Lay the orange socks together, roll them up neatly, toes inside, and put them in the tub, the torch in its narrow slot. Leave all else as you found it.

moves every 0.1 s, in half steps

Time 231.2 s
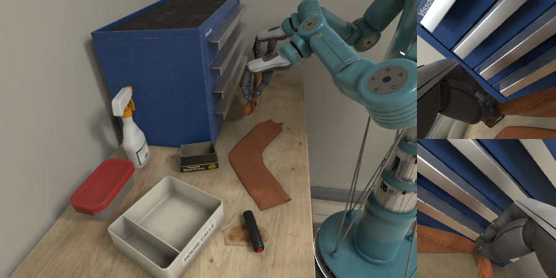C535 R539590497476596513416473547000t515539625i520551626m504550625e632579509 L522590425471596498596529504000t511461625i517450625m504450626e574559355

R476498438501496502500e459478499 L486500440501498502500
R478500442501496502500e459480495 L486500440499496503500
R479500443e466486479 L486500440
R479500443499498503500e470492466 L484500441
R480498441 L486498440501498502500
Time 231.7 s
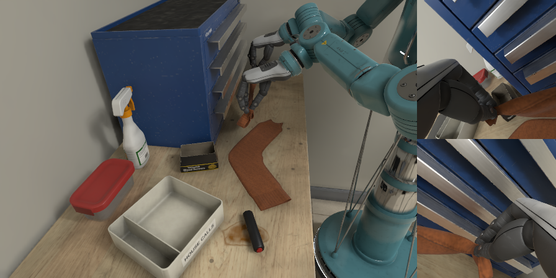C535 R533590481474596514415471545000t515539625i520551626m504550625e623574505 L518589409469595498595531506000t511461625i517450625m504449626e577556341

R480500442501496502500 L487498441501496502500
R480498445 L486498444
R481500447501496502500 L487500446498498501500
R482500446 L487500446499498503500
R483500448e474482473 L488500448
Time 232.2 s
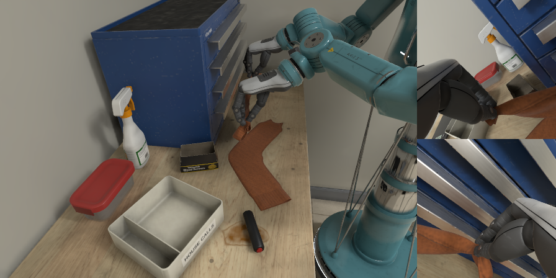C535 R528590467473595514415470542000t515539625i520551626m504550625e617573494 L515589394468595497594532508000t511461625i517450625m504449626e582551330

R484500449501498502500e468476483 L490500448501498502500
R484500454e468474487 L490500451
R484500454499498503500e469472485 L491500453498498501500
R485500456e471470484 L491500453498498501500
R485500456500498500500e472470481 L492500455501498502500
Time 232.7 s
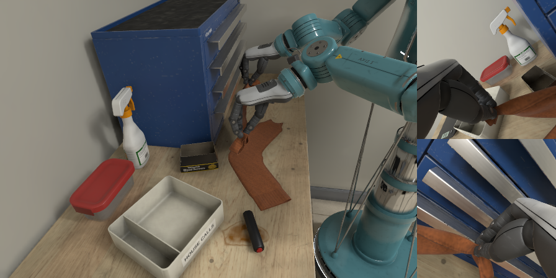C535 R523590454471595514415468541000t515539625i520551626m504550625e609565489 L512589382467594496594533509000t511461625i517450625m504449626e586546321

R487498459500498500500e472472481 L493502458501498502500
R487498459e474472482 L493502461
R487500464500498500500e477472483 L492500464498498501500
R490498469e480472484 L494498467
R494498480e488482490 L496498480
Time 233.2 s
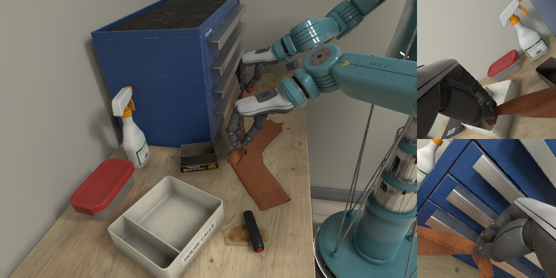C535 R520590445471595514414468540000t515539625i520551626m504550625e602558484 L510589372466594495593534511000t511461625i517450625m504449626e590542316

R498500492498498501500
L500500500
L500500500
hold
hold
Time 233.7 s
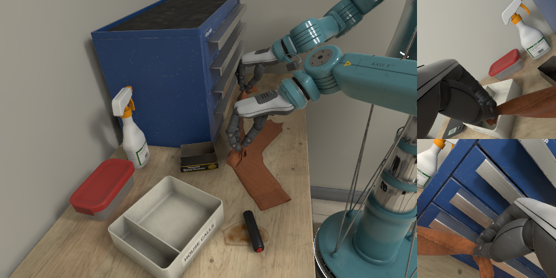C535 R520590444470595513414468540000t515539625i520551626m504550625e602557484 L510589371466594495593534511000t511461625i517450625m504449626e590541315

hold
hold
L501500497
hold
L500500500
hold
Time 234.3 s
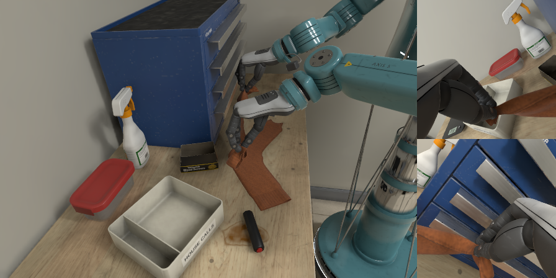C535 R520590444471595513414468540000t515539625i520551626m504550625e602557484 L510589370466594495593534511000t511461625i517450625m504449626e590541315

hold
hold
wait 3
R499506503503500505500 L492502502
R499512503505500509500e500498504 L484504504501500502500
R500518504505500509500e498496505 L480504504
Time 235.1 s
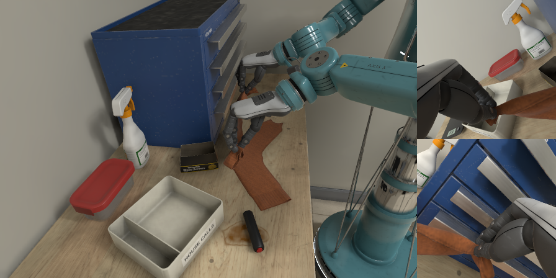C535 R520591444467593515415463539000t515539625i520551626m504550625e602558485 L508590371465594496593535511000t511461625i517450625m504449626e590542316

R501518502503500505500e497496504 L479506507501500502500
R504520500500500500500e497498504 L477510508499500503500
R509518500499500494500e496498505 L477512508500500504500
R512516501498500492500e497498506 L485518506501500502500
R513518500496500493500e498498508 L495522503501500497500
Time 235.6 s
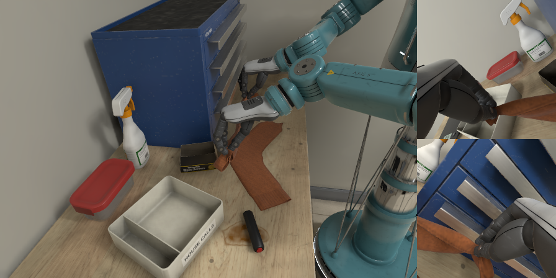C535 R522596444469594515415466539000t515539625i520551626m504550625e601557486 L503593373464593496593536511000t511461625i517450625m504449626e587545320

R515518499496500493500e499498507 L508524498502500495500
R517518498495500491500e499498507 L519524497501500493500
R519518497495500491500e498498505 L524522494501500493500
R517520498497500490500e498498505 L527522495501500493500
R517520498498500492500e498500505 L528522497502500492500
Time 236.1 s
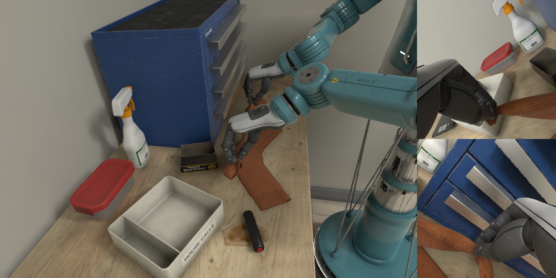C535 R526602443476596512412473540000t515539625i520551626m504550625e601556488 L508599372470595497595530511000t511461625i517450625m504449626e589545319

R517520498496500493500e499500507 L527524495502500490500
R519520497495500491500e499498507 L527522495502500490500
R519520497495500491500e498498505 L527522495500500491500
R520522499497500490500 L527524495500500491500
R518520499498500492500 L527524495502500490500
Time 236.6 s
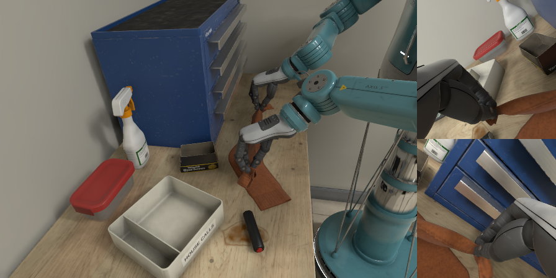C535 R531607443483598509411481541000t515539625i520551626m504550625e601557490 L515605370478598498597522511000t511461625i517450625m504449626e591545317

R517520498496500493500 L525522496502500490500
R519522497495500491500e500500504 L525522496500500491500
R517522498495500491500e496496505 L527524495501500493500
R515520499498500492500e497496504 L525524496502500492500
R515520499496500493500e501502502 L525524496502500490500
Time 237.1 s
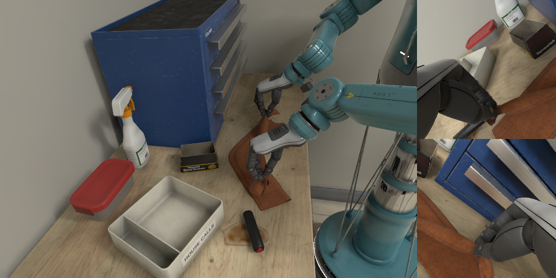C535 R536613442490599506410489541000t515539625i520551626m504550625e601557491 L522611369486599499598514511000t511461625i517450625m504449626e593545315

R515520499496500493500 L522524495502500490500
R515522499496500493500 L520522496500500491500
R513520500498500492500 L519522497500498491500
R512520498498500492500 L519520497502500490500
R511518499496500493500 L518520495502500492500
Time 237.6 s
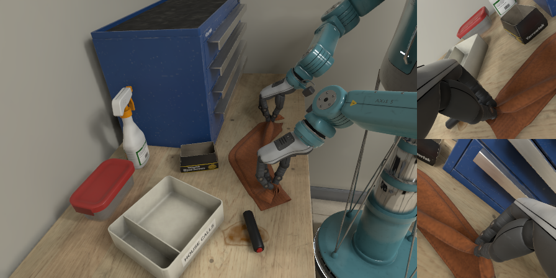C535 R540618441497600503409496542000t515539625i520551626m504550625e603559491 L528617368494600500599506512000t511461625i517450625m504449626e595545315

R511516499496500493500 L516520496501500493500
R511516499497500495500 L514520497501500493500
R511516499497500495500 L514518497501500493500
R509514500 L512516496
R504508500499500498500 L507508496501500497500
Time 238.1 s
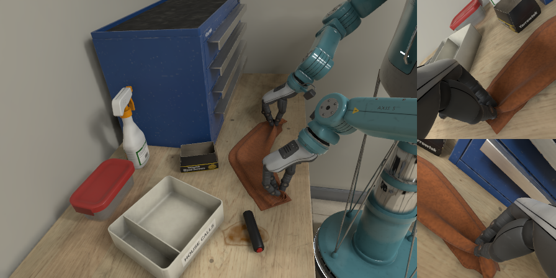C535 R543622441501600500409501542000t515539625i520551626m504550625e604561491 L531622367499600500599501512000t511461625i517450625m504449626e595546314

hold
L500500500
hold
hold
hold
hold
R499500498
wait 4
